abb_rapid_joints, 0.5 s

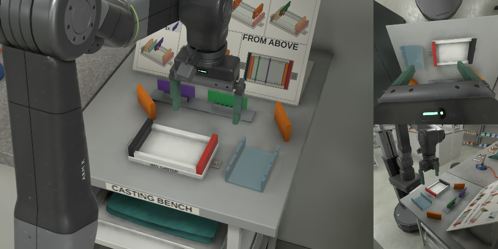R joints 11 21 86 0 73 -3, 479 -145 137, 0 0 -100, 13 99 0, 110. Torso joints 401. Camera -337 -301 815, 74 18 -65, 22 -98 -1
MoveAbsJ [10.7,21.0,85.6,0.2,73.5,-3.2], vmax, fine, tool0;
g_MoveTo 110.0;
Set_torso [401.5];

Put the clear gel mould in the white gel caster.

MoveAbsJ [19.8,27.3,85.1,-0.3,67.4,-9.8], vmax, fine, tool0;
